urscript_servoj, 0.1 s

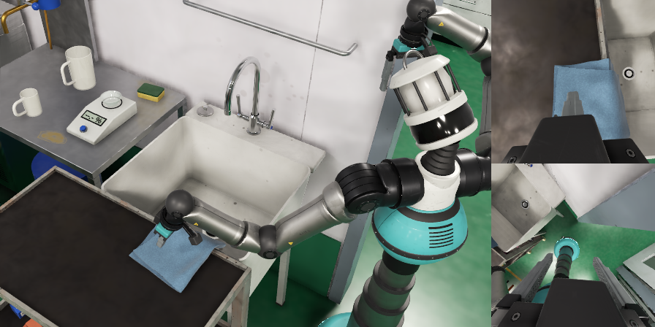R joints 123 26 -78 90 -58 115 -106, 334 -61 1287, 0 0 -100, 0 -100 0, 80. L joints 12 35 73 91 11 -111 -26, 187 644 947, 27 23 -94, 70 -71 3, 0. Torso joints 292. Camera -708 677 2072, 70 -21 -68, -24 -97 4
servoj([2.1498, 0.4579, -1.3556, 1.5654, -1.0039, 2.0008, -1.8473]) # right
rq_move(0) # right
servoj([0.2051, 0.6101, 1.2703, 1.5955, 0.1927, -1.9311, -0.4476]) # left
rq_move(255) # left
set_torso([0.292])

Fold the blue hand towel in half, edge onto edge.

servoj([0.1920, 0.6139, 1.2685, 1.5955, 0.1847, -1.9344, -0.4510]) # left
